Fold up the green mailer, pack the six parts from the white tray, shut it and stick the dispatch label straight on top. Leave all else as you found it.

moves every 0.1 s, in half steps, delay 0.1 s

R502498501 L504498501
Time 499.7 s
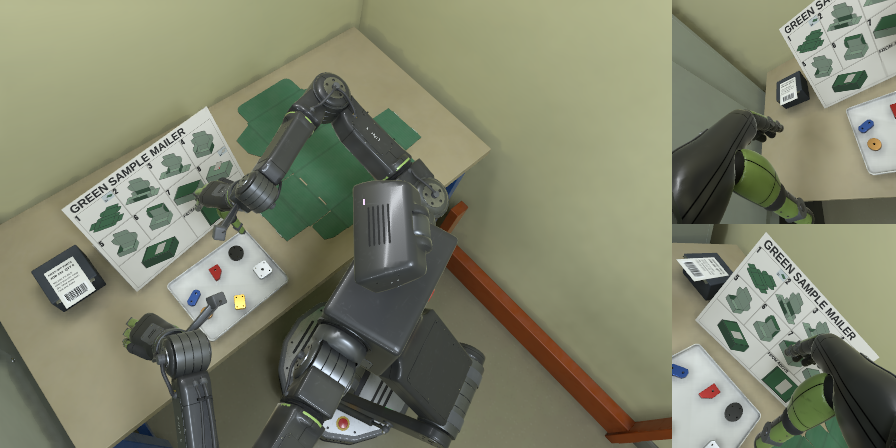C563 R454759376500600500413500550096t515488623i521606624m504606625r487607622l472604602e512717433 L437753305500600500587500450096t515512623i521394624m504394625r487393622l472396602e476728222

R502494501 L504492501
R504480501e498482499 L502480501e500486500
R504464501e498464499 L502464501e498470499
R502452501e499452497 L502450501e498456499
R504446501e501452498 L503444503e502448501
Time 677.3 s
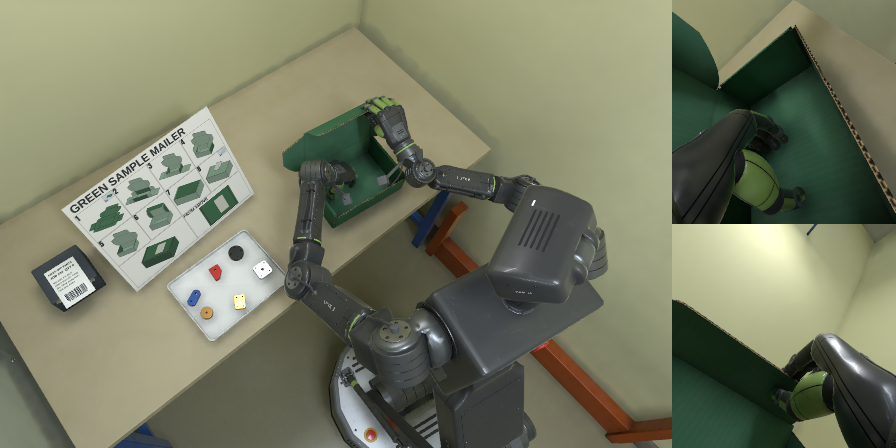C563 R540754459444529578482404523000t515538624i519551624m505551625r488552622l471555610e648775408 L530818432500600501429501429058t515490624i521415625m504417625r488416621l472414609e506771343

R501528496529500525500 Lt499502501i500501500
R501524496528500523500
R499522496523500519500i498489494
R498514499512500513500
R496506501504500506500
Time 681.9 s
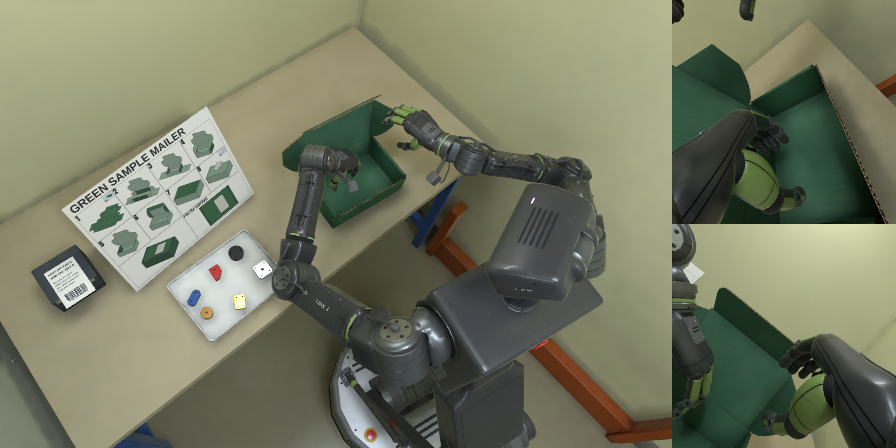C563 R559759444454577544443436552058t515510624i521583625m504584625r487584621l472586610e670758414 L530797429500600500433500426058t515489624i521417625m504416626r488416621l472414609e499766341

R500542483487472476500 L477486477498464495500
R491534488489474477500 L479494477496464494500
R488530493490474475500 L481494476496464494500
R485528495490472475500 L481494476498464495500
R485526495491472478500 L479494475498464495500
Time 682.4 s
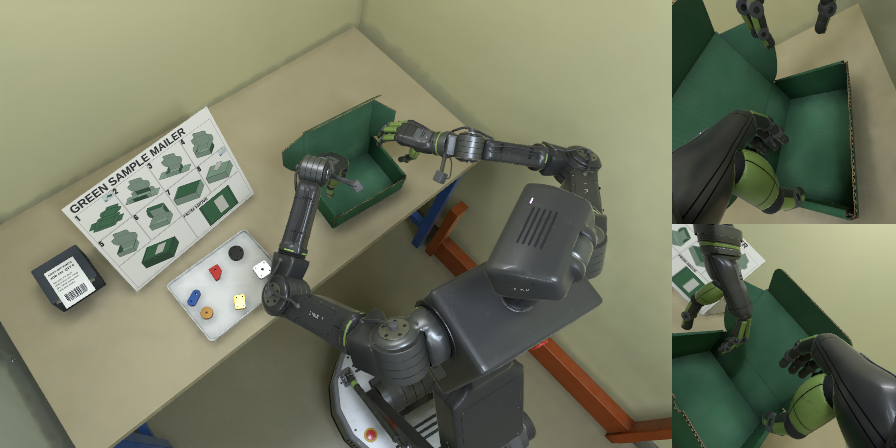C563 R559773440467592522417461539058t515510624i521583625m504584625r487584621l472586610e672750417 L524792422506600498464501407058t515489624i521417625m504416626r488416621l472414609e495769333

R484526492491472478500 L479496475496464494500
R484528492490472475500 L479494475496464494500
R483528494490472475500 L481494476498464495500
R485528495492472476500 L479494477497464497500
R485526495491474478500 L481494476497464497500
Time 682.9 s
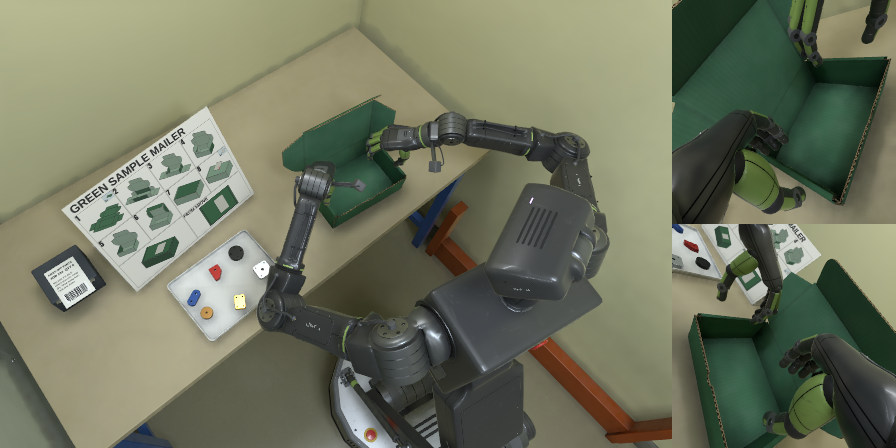C563 R555781438485599507403484517058t515510624i521583625m504584625r487584621l472586610e663744422 L518791416512599499498499400058t515489624i521417625m504416626r488416621l472414609e492772325

R485524495493476478500 L481494476498464495500
R488522493494478481500 L481494476496466494500
R493512495495488490500 L482494479496468494500
R499502497499496497500 L486494480497472497500
L494496487498484499500
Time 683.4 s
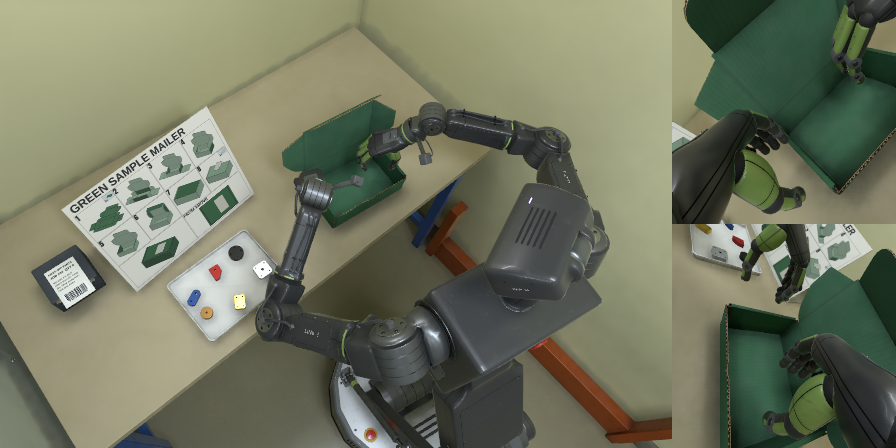C563 R552787436500600500400500499058t515510624i521583625m504584625r487584621l472586610e651742424 L513790410518598501530495405058t515489624i521417625m504416626r488416621l472414609e492774321

hold
L501498498500500500500
hold
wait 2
R501498496
R502498494
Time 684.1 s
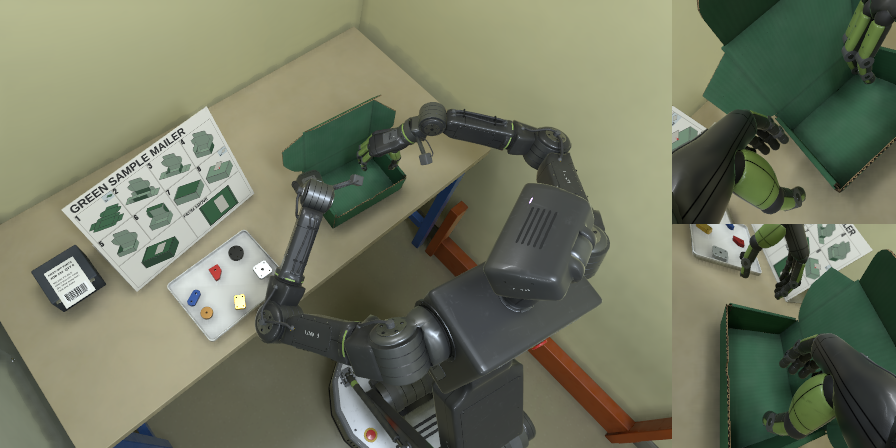C563 R552787436500600500400500499058t515510624i521583625m504584625r487584621l472586610e651743424 L513790409518598501535495406058t515489624i521417625m504416626r488416621l472414609e492774320

hold
hold
hold
R491518507 L493494502507492494500t500495500i500505500m500505500r500505500l500505500
R480542514 L483492505516482487500
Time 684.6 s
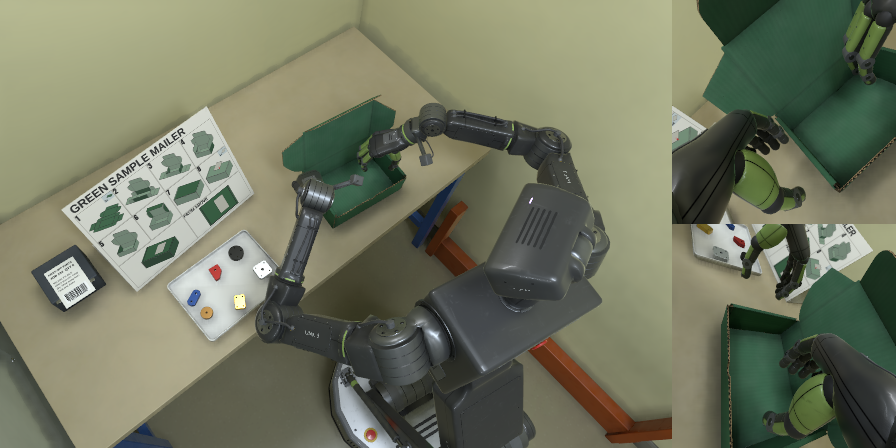C563 R552787436500600500400500499058t515510624i521583625m504584625r487584621l472586610e651743424 L513789409518598502535495406058t515489624i521417625m504417626r488416621l472414609e492774320

R473562516e463522497 L476490506519478483500i500505500m500505500r500505500l500504500
R470570519 L476490506519478483500t500497500m500501500l500502500
R476574519 L478490507521476484500t501490499i499505500m500503499l500502500
R486572516 L481490506521476484500t500498500i500502500m500502500r500501500e507516475
R494564511 L481488506521478482500t500501500i499500500m500501500
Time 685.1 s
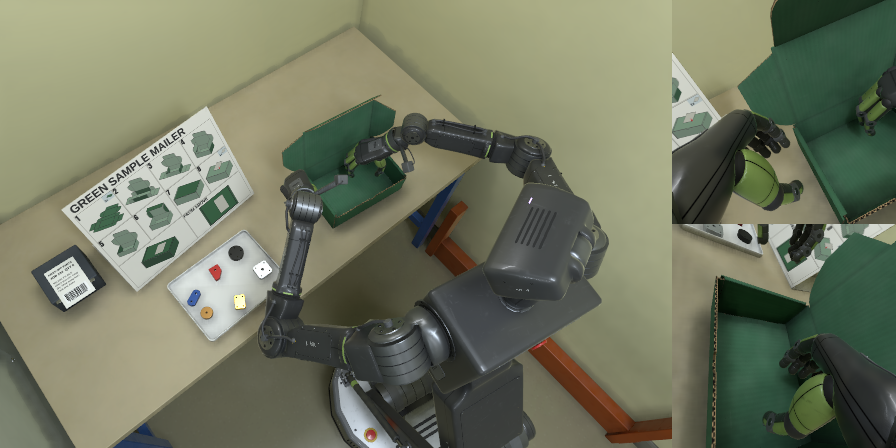C563 R545806442500600500400500499058t515510624i521583625m504584625r487584621l472586610e642750423 L506787412530592525554505416041t515480624i521424625m504423625r488422622l472420609e493779313

R498556506 L480488508520478482500i500498500
R501542503 L480490508519476483500i500499500
R506532500 L481492506521476484500t500501500
R511526500 L481492506521478484500
R517532500 L480490508519478483500
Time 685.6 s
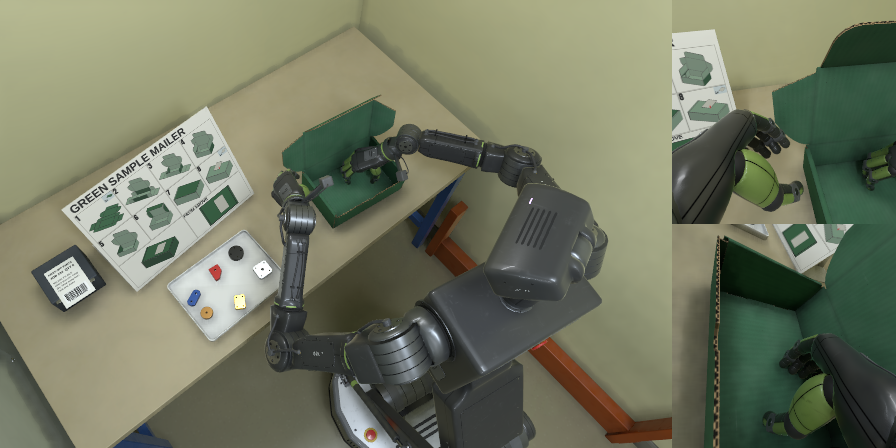C563 R544817443499600500400499499058t515510624i522583625m504583625r487584621l472586610e639756420 L501784415536579549572509431045t515483624i521423625m504423625r488423622l472421609e498784307

R515534501i499500500 L481492510520476482500
L483494513520476482500
Rt501499501 L482494515519476483500
Ri499499501m500500501 L482492515519476483500
R515534501499500497500 L481492512519478483500
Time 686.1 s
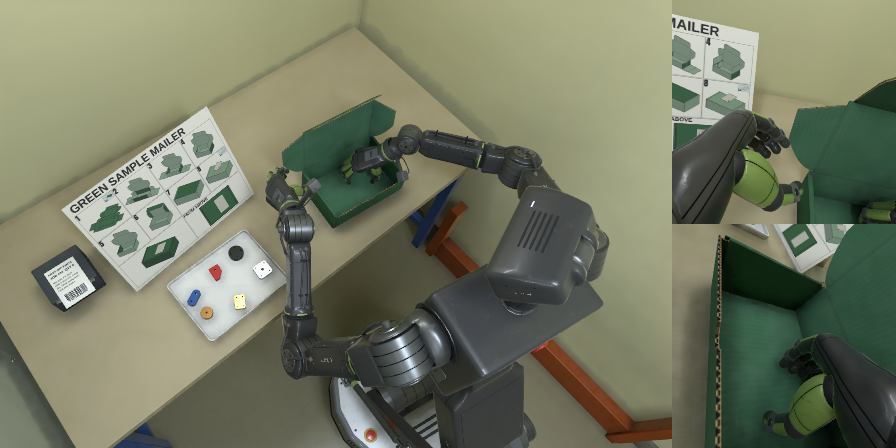C563 R544817443499600501400499499058t515511624i521584625m504584625r487584621l472586610e638757420 L495781418535562570587507451045t515483624i521423625m504423625r488423622l472421609e506790306

L483494513519478483500
R515534499 L485500522519476483500
Rt500498501 L492504533518478485500
Ri499499500 L503514546512486491500e524502528
L512522553e502492529
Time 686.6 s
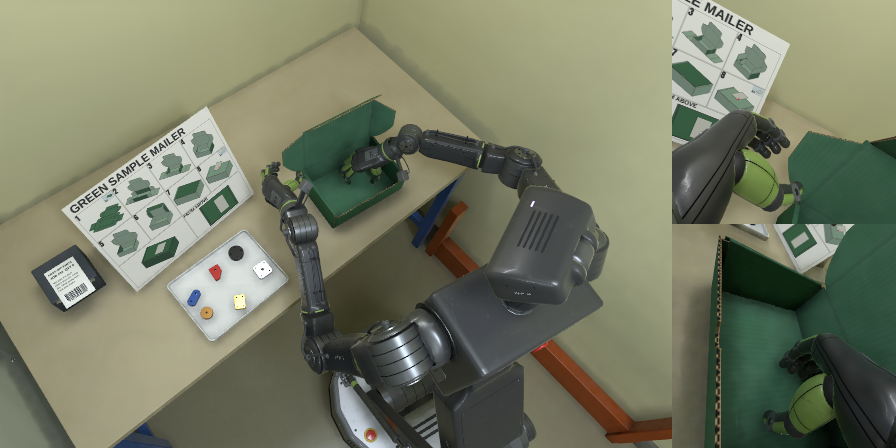C563 R544817443499600500400499499057t515511624i521584626m504584625r487584621l472586610e638757420 L491780424527543586595501470045t515483624i521423625m504423625r488423622l472421609e519796310

L515522552e495490530
Rt500497501 L517520540500498500500e492492521
L520510503500494500500e494500493
Rt500497500 L529502468500488500500e508512471
L542502456500482500500e525518467
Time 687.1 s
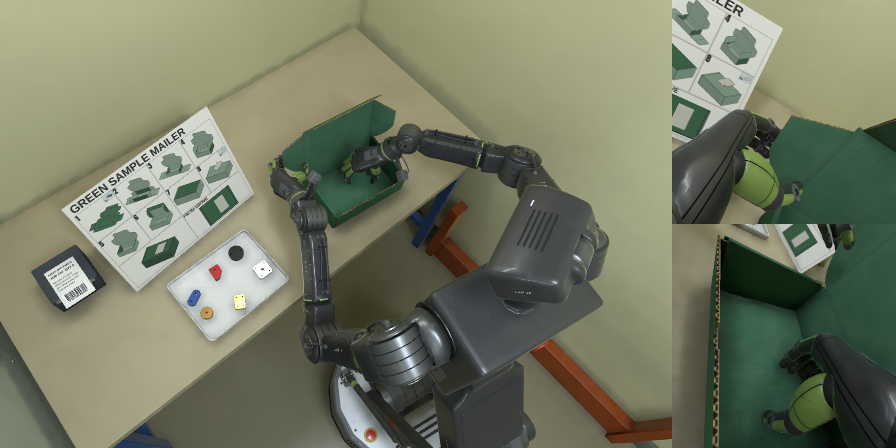C563 R544817443499600500400499499057t515511625i521583626m504583625r487584621l472586610e638756420 L495785433524542587596501473045t515483624i521423625m504423625r488423622l472421609e518794315

Rt500500499i500498500m500499500 L551504459500478500500e531518473
Rt500506500i500496500m500498500 L560506475498474499500e541514494
Rt500504500i500497500m500499500 L567504492498470499500e544510518
Rt500503500i500498500 L567498514500470500500m500504499e540500542
Rt500502500 L565492532500474500500m500505499e529490562
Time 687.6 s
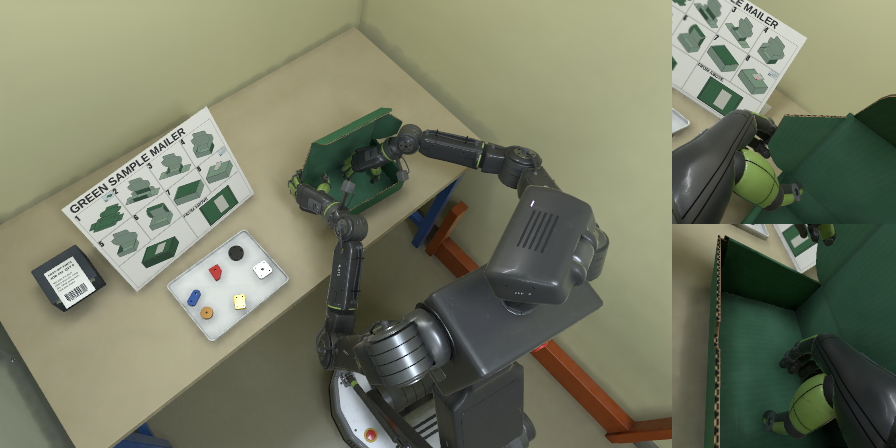C563 R544817443499600500400499499057t515511624i521583626m504583625r487584621l472586610e638757420 L509786424501543591600500499047t515483624i521421625m504419626r488423621l472421609e527798311

Rt500501500i500498500 L555490548500480500500i500503500m500505499e514480573
Rm500499500 L543490558500484500500i500504500m500504499e503472578
Ri500499500 L527492567500488500500i500505500m500501500e509468576
Rt500500501 L513494569500492500500i501506500e504464572
L501500568498496499500i501507500m500498501e485458565
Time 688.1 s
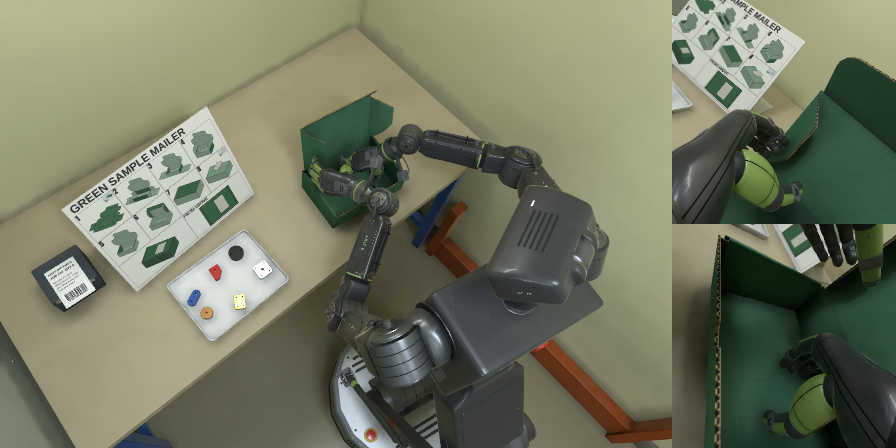C563 R544817443499600500400499499057t515511624i521584625m504584625r487584621l472586610e638757420 L519783438485542590599500516045t515483624i521420626m504425625r488423621l472421609e531793330

L489502566497498501500e474454559
L481508559e481460546
L481512546e486470533
L488508527i500499500e489482519
L495502509i500497500e490494505
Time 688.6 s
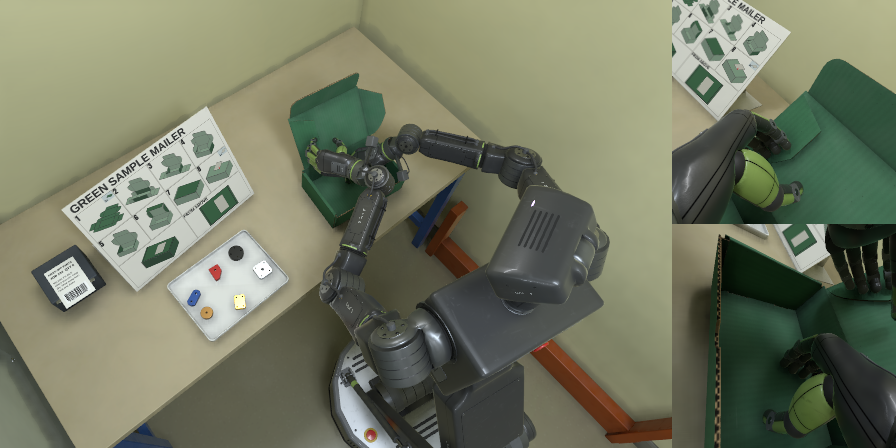C563 R545817443499600500400499499057t516512624i521585625m504584625r487584621l472586610e638756420 L516785451483542589598501519043t515483624i521427626m504424625r488423621l472421609e527782344

L505496481e480506484
L511492453500506500500m500498501e473520463
Rt499499500 L505492429500508500500e466530441
L494490417500510500500i499498500e458530427
Rm499500500 L471492417500514500500e445526416
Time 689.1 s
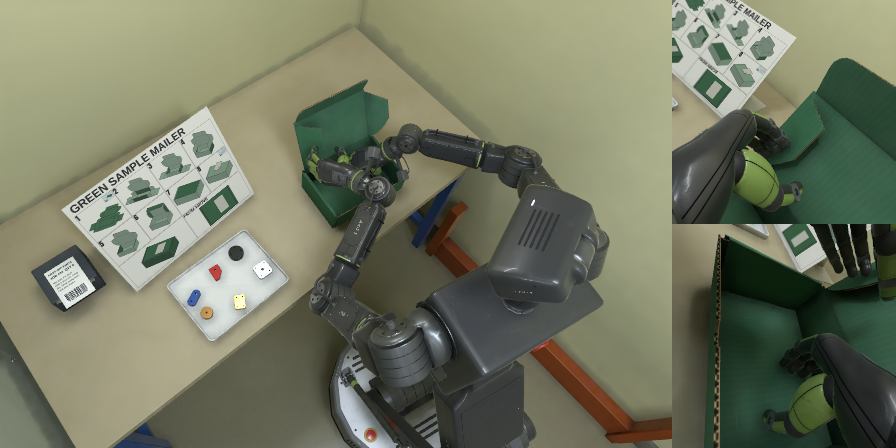C563 R545817444499600500400499499057t516512624i521585625m505583625r487584621l472586610e638756420 L517783443486542590599501515044t515483624i522424626m504423626r488423621l472421609e522785337

L450492422501516498500e444520409
L454482422500512500500m500500499e448510415
L471472421500508500500
L486472433i500501500
L494478451
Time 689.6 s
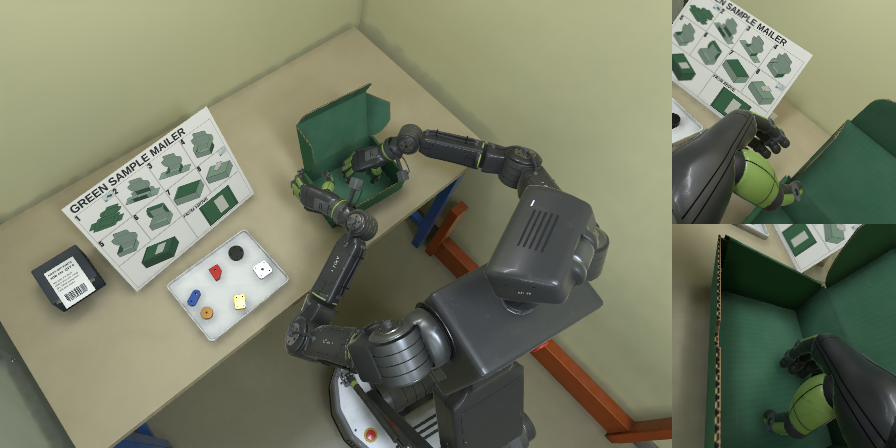C563 R544817443499600500400499499057t515512624i521584625m504583625r487584621l472586610e638756420 L508778419496542591600500504045t515483624i521423625m504423625r488423621l472421609e508789315

L499488474
hold
hold
hold
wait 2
L500500506
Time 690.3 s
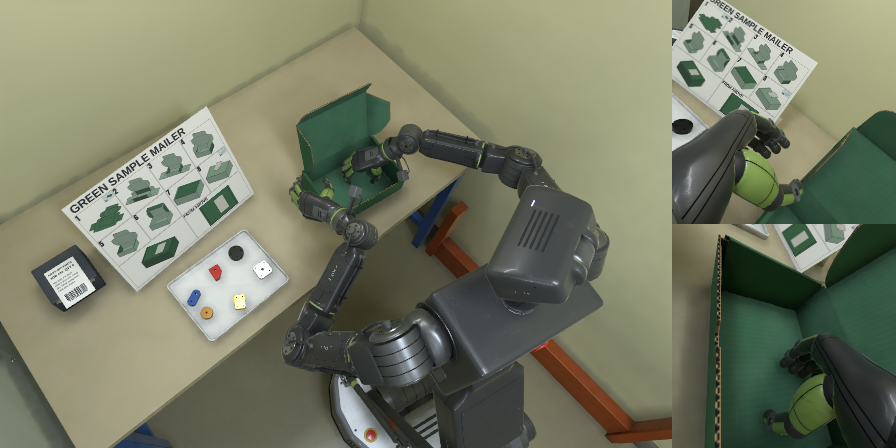C563 R545817443499600500400499499057t515512624i521584625m504583625r487584621l472586610e638757420 L508776414496542591600500504045t515483624i521424625m504423625r488423621l472421609e506789310

hold
hold
hold
R507510498t500505500i500494500m500496500r500493500l501494500 Lt500495500i500505500m500504500r500505500l500505500
R504486495t501516499i500489500m500494500
R503448491501502498500t502526495i500482498m501491499e517470512 Lt500495500i500505500m500504500r500505500l500505500
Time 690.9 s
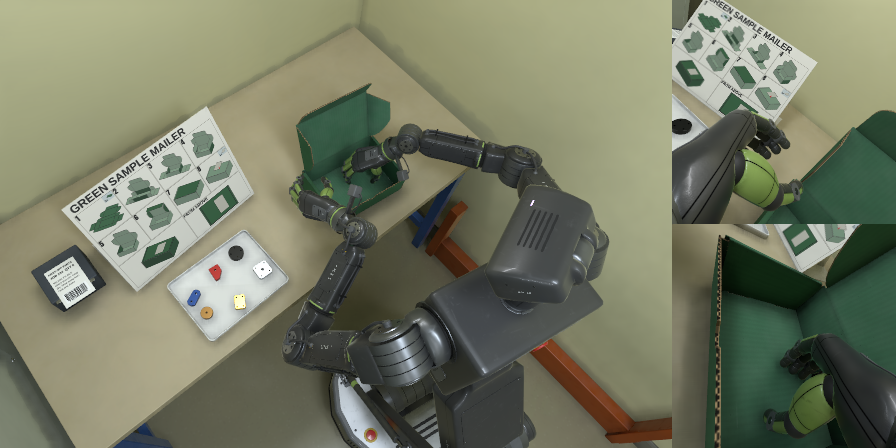C563 R545817443499600500400499499056t515513624i521585625m504583625r487582621l472584610e638756420 L508776414496542591600500504043t515482624i521425626m504424625r488424622l472422609e506789310

R508410484t502527493i499483497m501489498e525456518 Lt500496500i500506500m500504500r500505500l500505500
R518398479499504502500t499490502i500503501m500499501e534454517 Lt500496500m500504500r500505500l500505500
R525404484497508503500 L502498494499502502500t500496500i500506500m500504500r500505500l500505500
R537430497494520504500 L503502499492508505500t500496500i501506500m500504500r500505500l500505500
R548460509493530506500i500503500m500502500 L502506501485518512500t500496500i501506500m500504501r500505500l500505500
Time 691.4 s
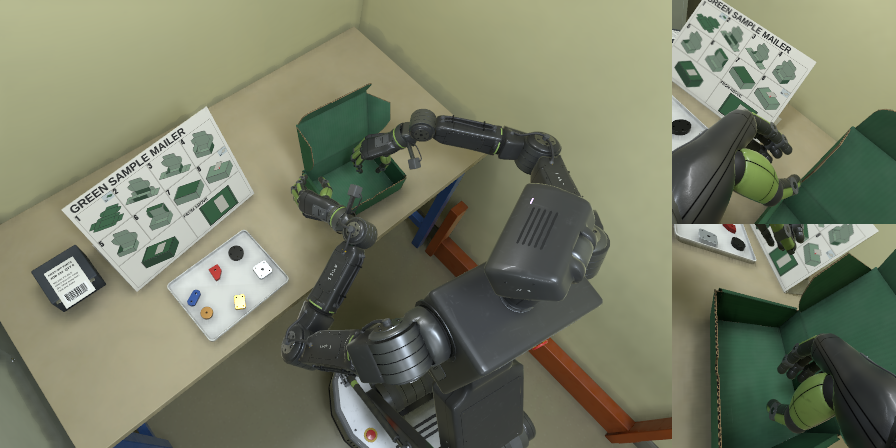C563 R548797440499600500400499503036t516524624i521574625m504575625r487577621l473580610e646746424 L508776414497542591600501503028t515475624i520434626m504430625r488433621l472430609e506789310

R553478517493534506500 L504506501482524515500t500495500i500506500m500504501r500505500l500505500e460476492
R553484519493536506500 L504506499480526514500t500495500i500506500m500505500r500505500l500505500
R551488519493536508500 L504506499480526514500t500495500i500506500m500506500r500505500l500505500
R551490519493536508500 L504504499482524515500t500495500i500506500m500506500r500505500l500505500
R549490518493534508500 L504506501482524515500t500495500i500506500m500506500r500505500l500505500
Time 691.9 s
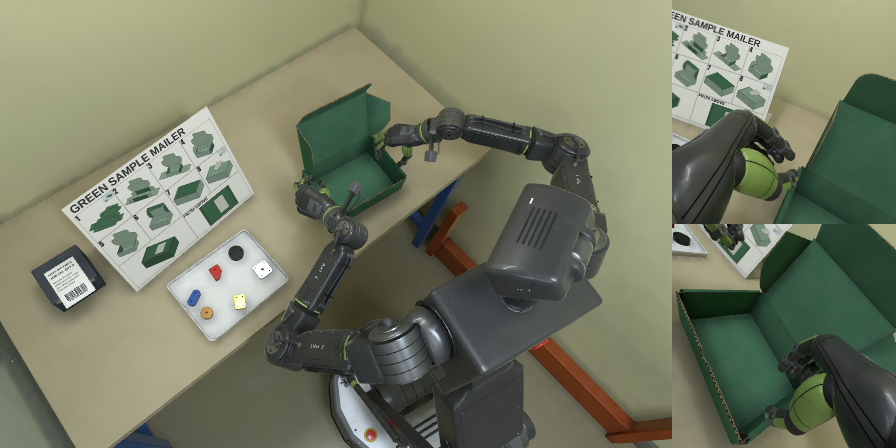C563 R563790445490599494408493538045t515517625i521577625m504577625r487577621l473580610e663744422 L509779415510559580597512479011t515467625i521444626m504439626r488441622l472439609e497783308

R547488517493534508500 L504506501480526514500t500495500m500506500r500505500l500506500
R542488520490534511500 L504506501480526514500t500495500m500506500r500505500l500505500e467466503
R533488521491532514500 L504506501480526514500t500495500m500506500r500504500l500504500
R523490519489530517500 L504506501480526514500t500495500
R515490518489528519500 L506506500482526515500t500492497i499505498m500503498
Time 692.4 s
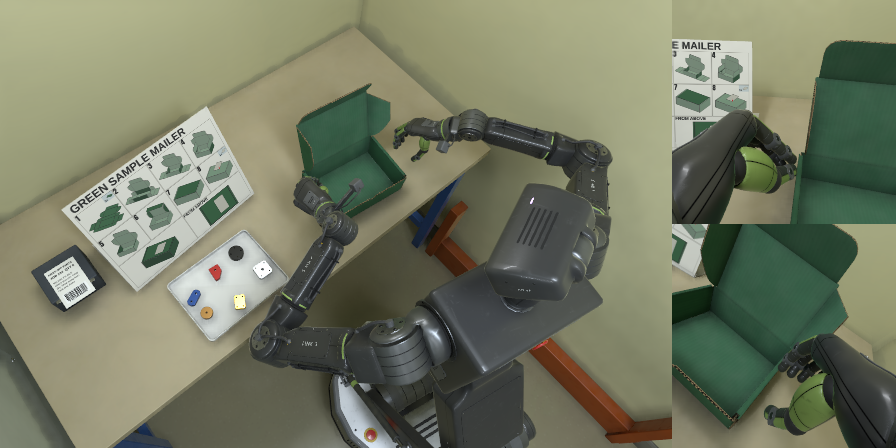C563 R573787451477597491425489566045t515517625i521577625m504577625r487577621l473580610e676744417 L511782415519575564586518453000t515460625i521448626m504448626r488449622l472447609e489775308

R508490520490526522500 L506506500481526517500t501485494i499509496m500504497
R501488520489526524500 L506506502479526516500t502478490i499513494m501506497
R499488519489526526500 L506508502480526514500t504472486i498517492m501507497
R499490519489526526500e509508493 L506506502480526514500t504474487
R499490519489524524500 L506506500480524514500i496516493
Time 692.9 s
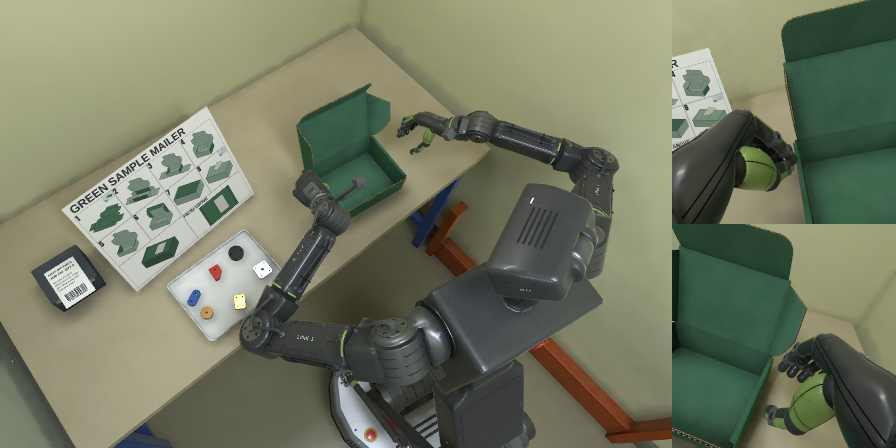C563 R574784457454588489448483584045t515517625i521577625m504577625r487577621l473580610e680746414 L513785415520588543569518430000t515454623i523450625m505451625r488449622l472447609e484768312

R500490517491524524500 L508506501482524515500
R500490517490526526500 L508508503482526515500e492472523
R500490517489526526500 L508506503480526514500i495513493e492470527
R498490518489524524500 L508506501480526514500t502488495i495507497m500504498
R498492518489524524500 L508508501480526514500t504479489i496513494m500507496
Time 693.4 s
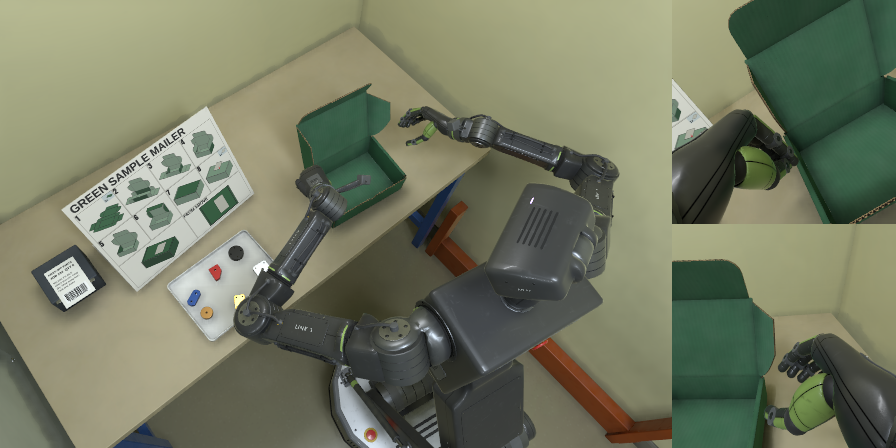C563 R573781463432573493473484595045t515517625i521577625m504577625r487577621l473580610e682751411 L515788416515597521548511413000t513451622i522451625m504449625r488449622l472447609e482761318

R498490516489526526500 L508508503482524515500i498515493
R498490516489526526500 L507512505482524515500t505482491i498514494
R496490516489524524500 L503522510485520512500i497511495m501507497
R496492518489526524500 L498532516491512507500
R489494517490526526500 L497538514495506502500t505484492
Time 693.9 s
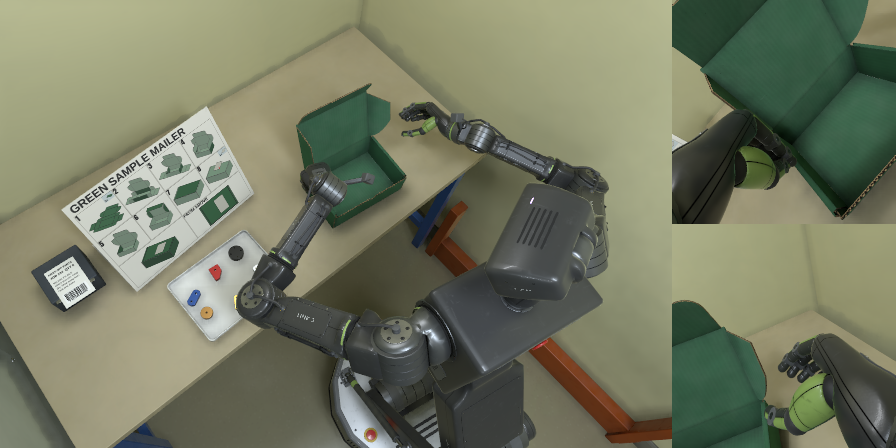C563 R572779469417555504499492600045t515517625i521577625m504577625r487577621l473580610e681760407 L516793417506600502527501404000t512450621i520452625m503449625r488449622l472447609e482757325

R481498517491524524500 L497534508t505485492
R463508514492516516500 L499528497
R445518510497508508500 L499524491t506484492
R444522507 L499526485t506480489i499514493m501508495
R453520506 L500534483m501508496
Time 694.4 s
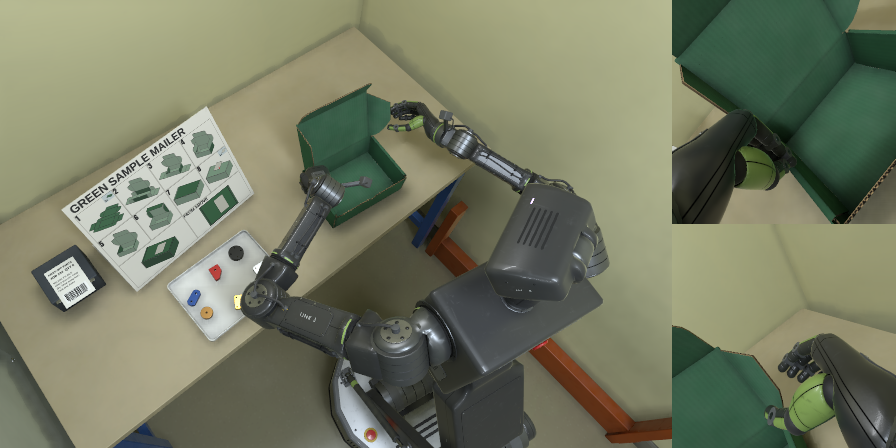C563 R562781473410542514515500599045t515517625i521577625m504577625r487577621l473580610e668773404 L515800419505600502525501403000t512450621i520452625m503449625r488449622l472447609e484760326

R471510502 L500536483
R489504500
R498500499 Lt506482491
hold
hold
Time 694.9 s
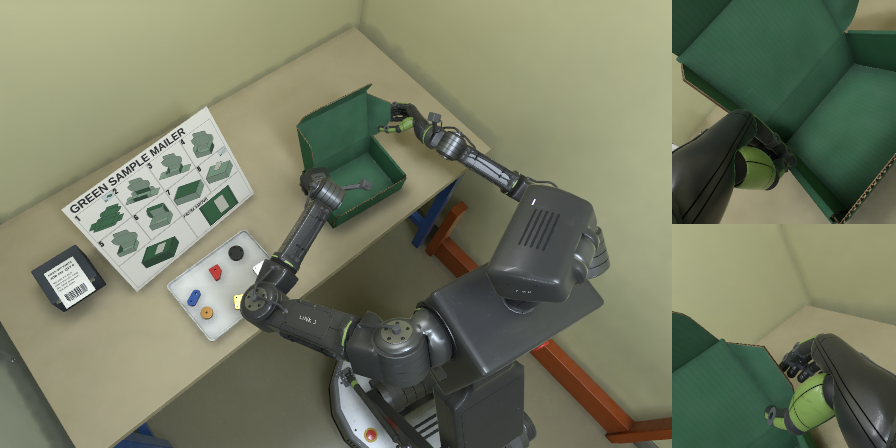C563 R557783474411542514515500599045t515517625i521577625m504577625r487577621l473580610e661776404 L516800418505600504525502403000t512448620i521451625m502448625r488449622l472447609e484760325

hold
R497500501
hold
hold
hold
R496496475500510500500e497516486
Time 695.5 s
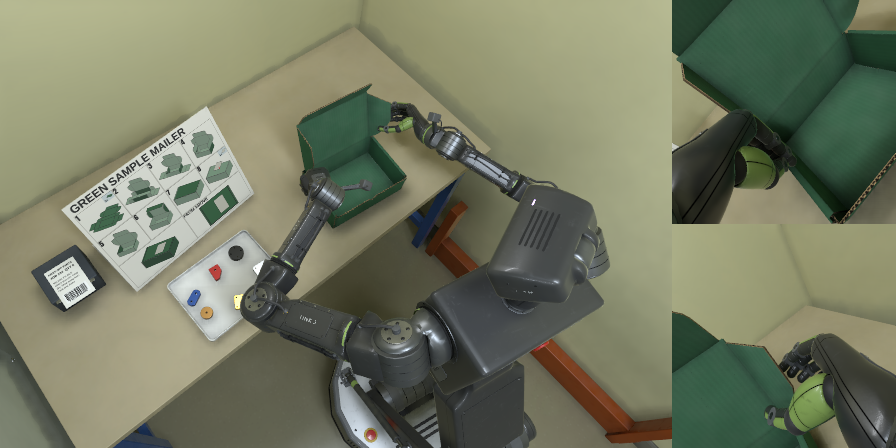C563 R557783474411542514515500599045t515517625i521577625m504577625r487577621l473580610e661776404 L516800418505600504525502403000t512448620i521451625m502448625r488449622l472447609e484760325

R494492451500520500500
R485490443500526500500
R472490449500530500500
R458492457499530502500
R446494467501524503500
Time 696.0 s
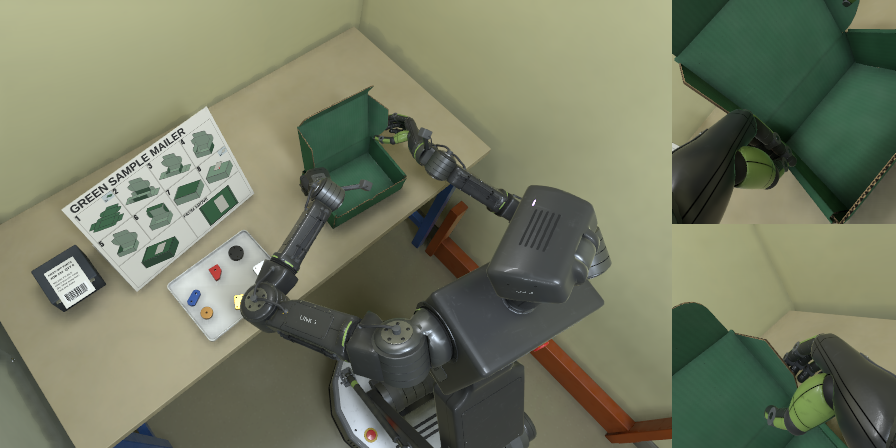C563 R554782463416543532536500593046t515517625i521578625m504577625r487577621l473580610e654785396 L515800418505600504525502403000t512448620i521451625m502448625r488449622l472447609e484760325

R437498479502518501500e418512485
R433502492500514500500i500497500e422498497
R433508508500510500500e434484516
R438514518500506500500i500495500e445478522
R447516528i500494499e451480516
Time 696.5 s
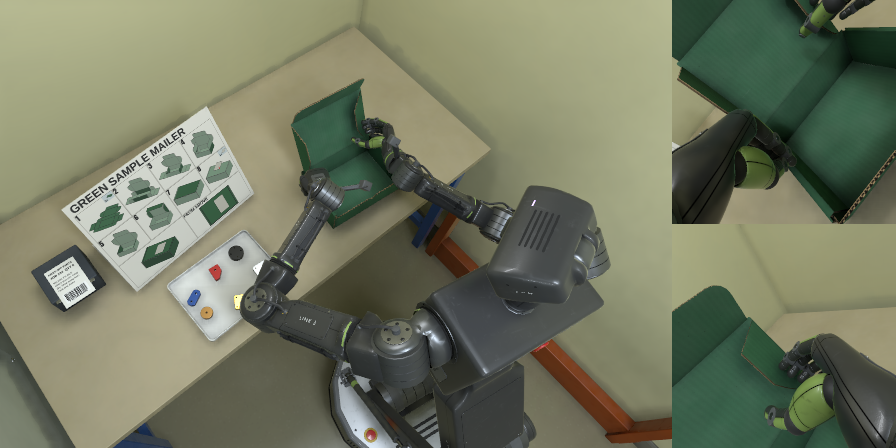C563 R539782461421542545549500587047t515517625i521579626m504577625r487577621l473580610e634787393 L515800418505600504526502403000t512448620i521451625m502448625r488449622l472447609e484760325

R459514530e461484509
R479510518i501498500e479490505
R495502502i500501501
R517496489498498499500i500502500
R540488478498496499500i500502500m500501501
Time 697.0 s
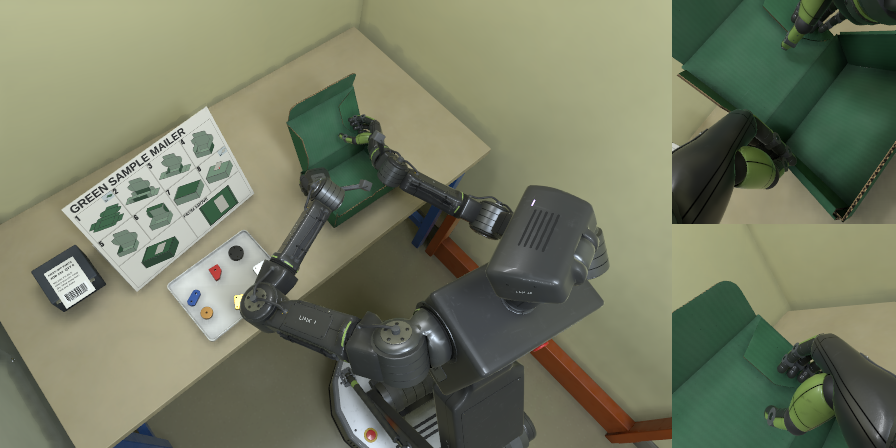C563 R532784465421542545550500587044t515517625i521575626m504576625r487577621l473580610e626784396 L515800418505600504525502403000t512448620i521451625m502448625r488449622l472447609e484760325

R563484478500492500500
R578482486500488500500i500502500
R584484503500486500500i500502500
R587486517500486500500i500501500
R583480511500488500500
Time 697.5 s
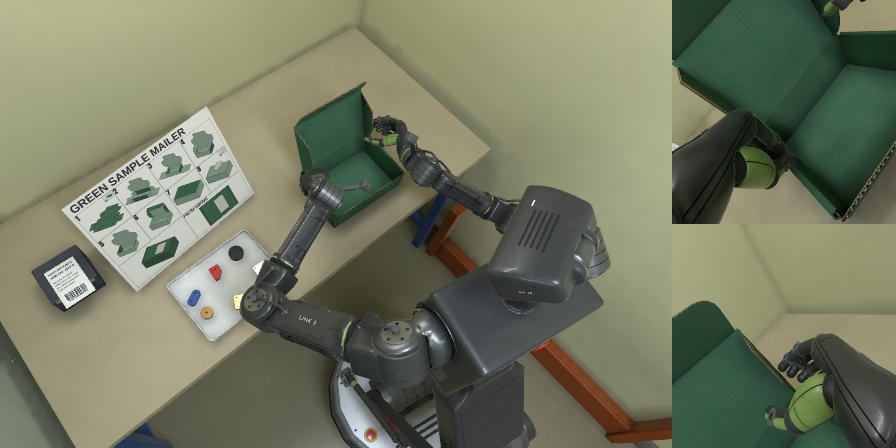C563 R551780462417542537541500591046t515517625i521577625m504577625r487577621l473580610e645787396 L515800418505600504525502403000t512448620i521451625m502448625r488449622l472447609e484760325

R576472496i500499500
R560472488
R543480486500498500500
R522488493
hold
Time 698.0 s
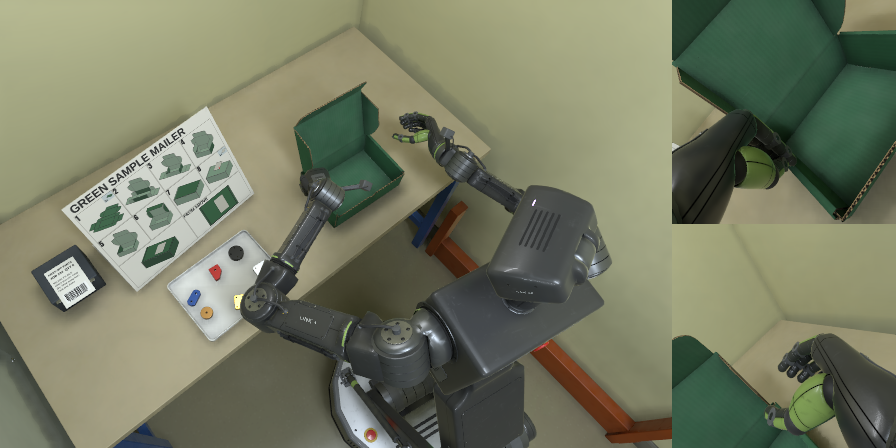C563 R568774461416542534537500593045t515517625i521577625m504577625r487577621l473580610e665783396 L515800418505600504526502403000t512448620i521451625m502448625r488449622l472447609e484760325

R497500501
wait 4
R499502502
hold
hold
hold
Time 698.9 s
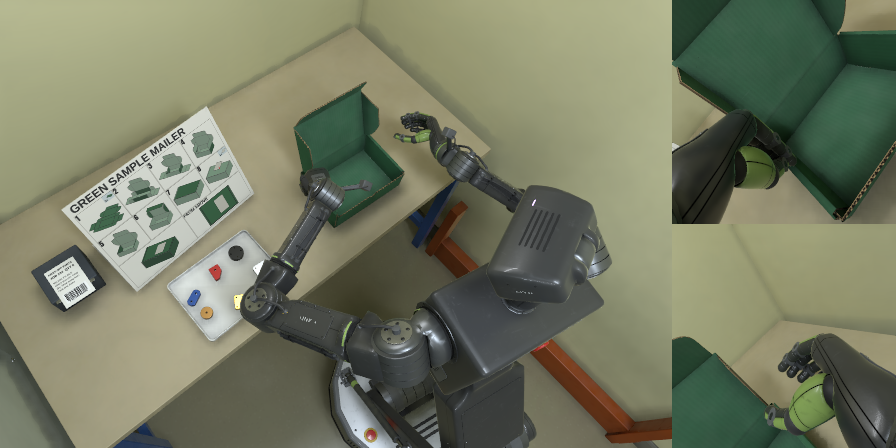C563 R569774461416542534537500593045t515517625i521577625m504577625r487577621l473580610e666782395 L515800418505600504525502403000t512448620i521451625m502448625r488449622l472447609e484760325

R503500497506492489500 L499510496496494501500t505488493i499510495m502505498r500497501l499497500
R509500493511482481500e539470516 L499488497496488501500t503508502i500491502m501492501r499488501l498488502
R512498491515476478500e549460518 L496458482496490499500t502530505i502473502m500475502r500477501l499474501e487480500
R515498488516476478500e546460515 L489434455500494500500t502535505i501465502m499473502r500475500l501474500e472468477
R516496485516476478500 L470446430501494503500t502532502i499475499m501483499r501484499l501483499
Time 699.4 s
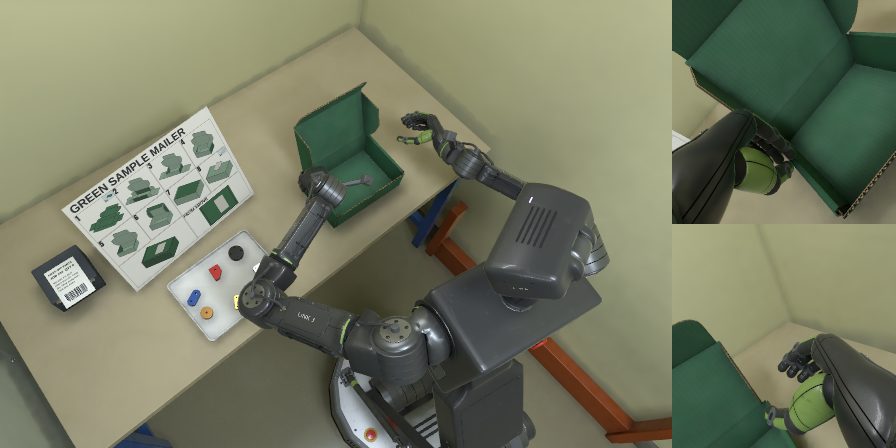C563 R570775460418551527523487596045t515517625i521577625m504577625r487577621l473580610e673777398 L514795415505600501532500405016t514465624i522434627m503432627r487432623l470428611e483759325

R514498486516476478500 L452472415t501518499m501490498r500491499l502490498
R513498488516476478500 L443488411499496502500r500494499
R512500490517476476500 L440492412499494504500t500504500
R514500490517476476500 L439494416499496504500
R514500490515474478500 L438496420499502504500r500499500
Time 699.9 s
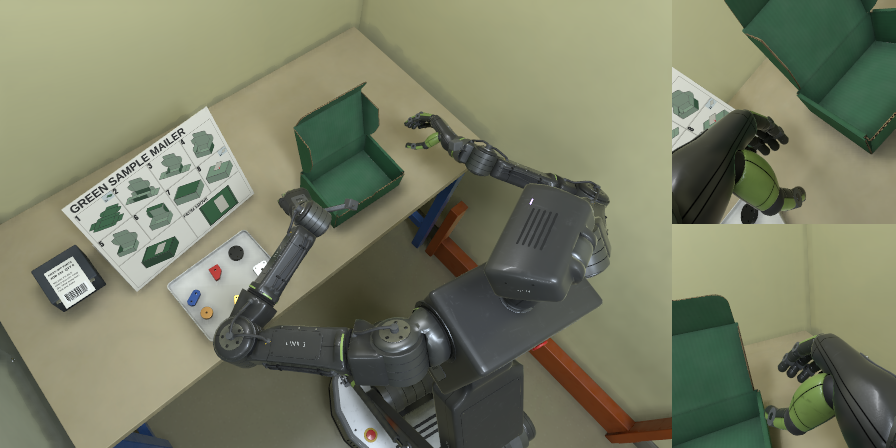C563 R574776457425564518497469595045t515517625i521577625m504577625r487577621l473580610e683766401 L501788392501600502536501407058t515490624i521417626m503417625r487417622l473414609e474752304

R515500488515474478500 L437498434499514502500
R514500490516476478500 L438500454499526502500
R512500490516476478500 L448500479499532502500
R512500490516476478500 L458502498500536500500
R514500490516476478500 L465502508502536501500
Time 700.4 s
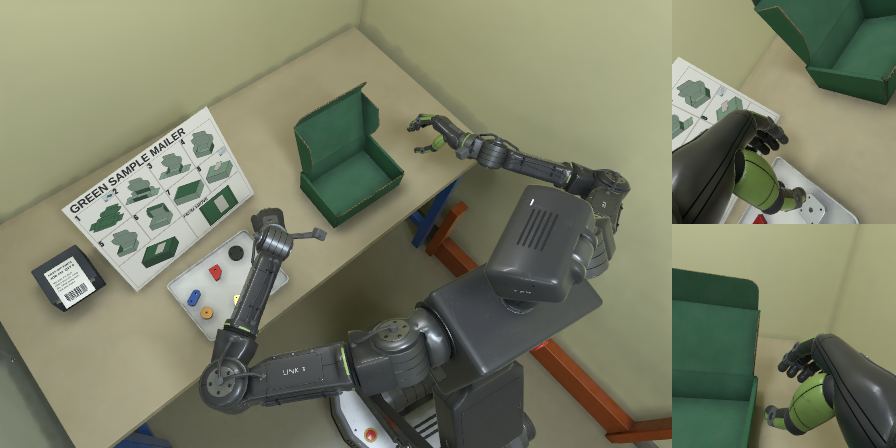C563 R578777454437576513467458585045t515517625i521577625m504577625r487577621l473580610e690755404 L485789380500600501516501401058t515490624i521417626m504417625r487416622l473414609e471741281

R515498488515476478500 L469502510502536501500
R516498487515476476500 L469502510500536500500
R519498488517478476500 L469502510502536501500e497498520
R532496488521484478500 L471502511502536501500
R551494489525492479500 L471502511502536501500
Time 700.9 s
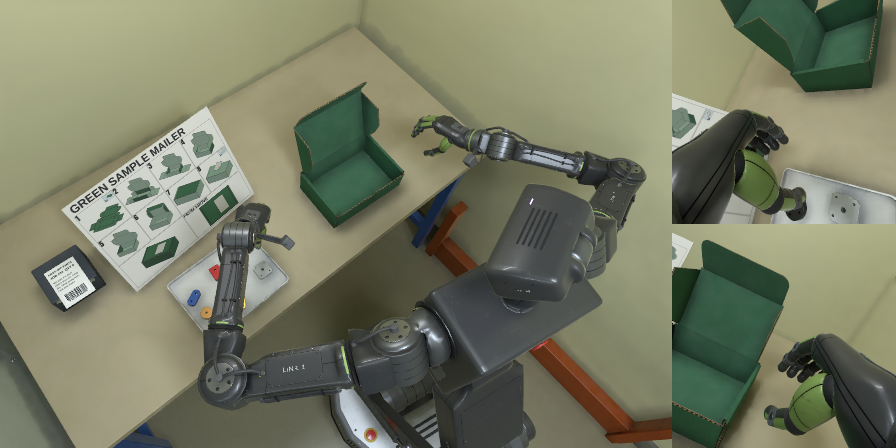C563 R582777452450586513443456570045t515517625i521577625m504577625r487577621l473580610e694744405 L477790383500600502486502401058t515490624i521417626m504417625r487416622l473414609e471740283

R572492494525506484500 L467506509500536500500
R584490499522518491500 L461510507502534501500
R573490499518520496500 L449524499502528501500
R556490499516516497500 L440540489500520500500
R530494498509508499500 L444542484500510500500
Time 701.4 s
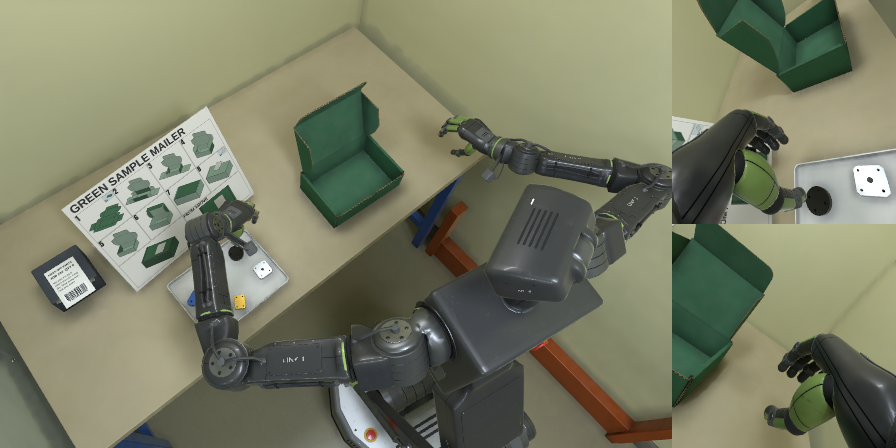C563 R603775452464586537443449564045t515517625i521577625m504577625r487577621l473580610e705734396 L464795384502600503454503411058t515490624i521417626m504417625r487416622l473414609e471744291

R509498499 L456534486
L477518492
hold
hold
hold
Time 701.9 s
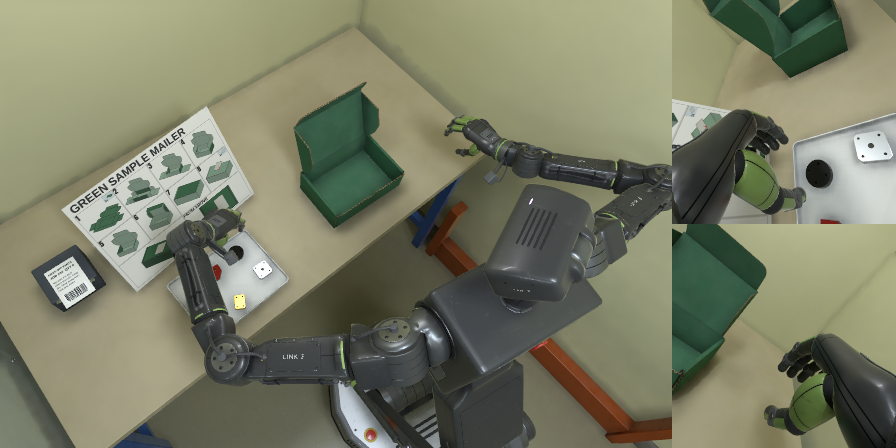C563 R605775452465585540444447564045t515517625i521577625m504577625r487577621l473580610e707732394 L456801382502600503452504412058t515490624i521417626m504417625r487416622l473414609e472747294

hold
R503496497 L501498496
L502496494
hold
R501498496
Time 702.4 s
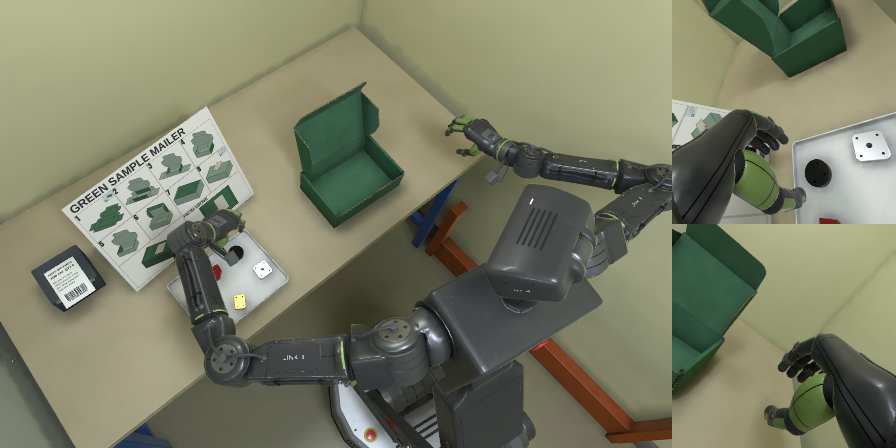C563 R605775452465585540444447564045t515517625i521577625m504577625r487577621l473580610e708731394 L456801382502600503452503412058t515490624i521417626m504417625r487416622l473414609e472747293

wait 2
Li500499500
Lt500504501i501494501m501496501r500505499l500501500
Lt500512501i502490501m501489502r500523491l502516500
Lt500518499i502483499m502482501r502541468l505539488
L501498498t500517498i502484498m502482499r503535452l506545464
Lr502518461l503527455
